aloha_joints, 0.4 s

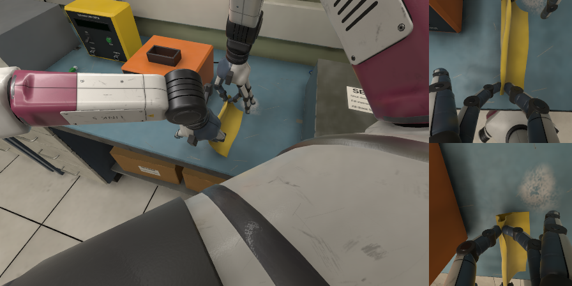R joints 131 -6 -17 100 -135 33 -88, 549 -295 61, 9 8 -99, -72 -69 -12, 0, tips 0 -6 145, 23 84 143, 0 11 146, -23 77 145. L joints 93 -1 77 101 68 65 -28, 432 -168 63, 25 -29 -92, -73 -69 2, 0, tips 0 15 146, 23 -91 138, 0 -3 148, -23 -88 140. Torso joints 233. Camera 125 -33 506, 52 -26 -82, -45 -89 0
[1.619, -0.011, 1.352, 1.758, 1.182, 1.135, -0.497, 0.00, 0.000, 0.015, 0.146, 0.023, -0.091, 0.138, 0.000, -0.003, 0.148, -0.023, -0.088, 0.140, 2.280, -0.101, -0.305, 1.739, -2.364, 0.569, -1.536, 0.00, 0.000, -0.006, 0.145, 0.023, 0.084, 0.143, 0.000, 0.011, 0.146, -0.023, 0.077, 0.145, 0.233]

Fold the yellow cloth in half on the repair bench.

[1.691, 0.097, 1.396, 1.824, 1.215, 1.126, -0.538, 0.00, 0.000, 0.006, 0.143, 0.023, -0.094, 0.136, 0.000, 0.007, 0.143, -0.023, -0.089, 0.140, 2.388, -0.032, -0.241, 1.755, -2.313, 0.570, -1.593, 0.00, 0.000, 0.003, 0.141, 0.023, 0.089, 0.139, 0.000, -0.003, 0.141, -0.023, 0.077, 0.145, 0.233]
